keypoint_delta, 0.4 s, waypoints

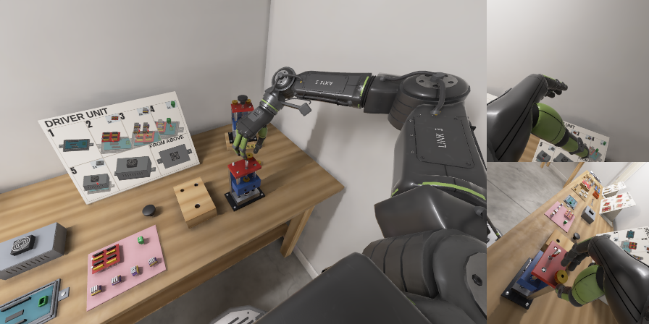R 20 396 436, -9 99 -6, -84 -11 -53, 30, tips 15 24 124, 24 69 125, 6 69 125, -10 40 62, -22 39 56. L -350 -25 157, 25 41 88, 83 37 -41, 96, tips 15 12 123, 21 -106 124, 4 -106 125, -13 -107 122, -28 -104 102. Base. Head -29 45. Camera 583, 0 71 70, 100 0 0

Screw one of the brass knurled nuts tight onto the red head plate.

R487498506483500506561501468t500501500i500500500m500500500r500500503l501500503 L499500499500500500500500500 B500500500
